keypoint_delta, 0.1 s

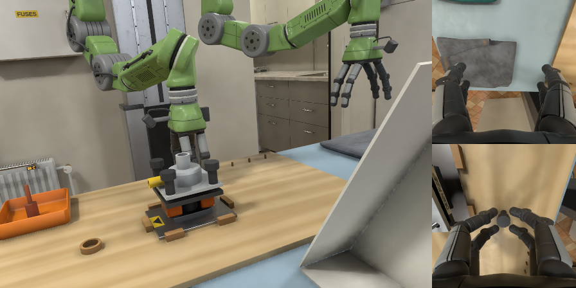R -76 229 677, -1 100 0, -40 0 92, 19, tips 18 -18 146, 18 17 146, -18 17 147, -18 -18 147. L 366 127 836, 0 100 0, -91 0 -41, 126, tips 18 74 147, 18 -74 147, -18 -74 147, -18 74 147. Base. Camera 280, -2 25 97, 100 9 0

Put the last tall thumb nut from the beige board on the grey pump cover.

R499502501503500495499501503t500500500i500500500m500500500r500500500 L500500500500500500500500500
